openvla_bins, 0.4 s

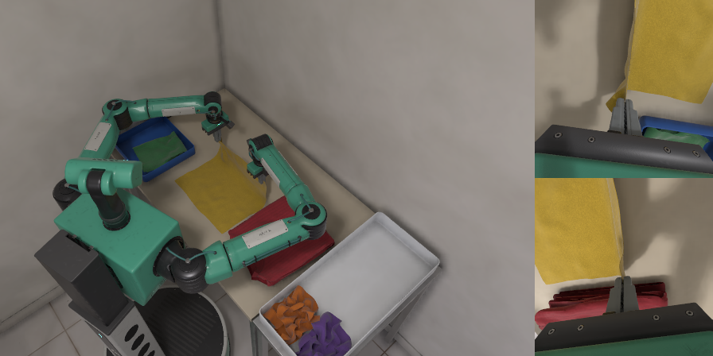R -22 8 1786, 0 61 79, 77 -51 39, 2. L -217 -173 1923, 1 61 79, -76 52 -39, 2. Base. Camera 1543, 0 -61 -79

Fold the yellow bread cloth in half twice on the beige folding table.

104 134 101 128 128 128 3 103 135 101 128 128 128 0 128 128 128
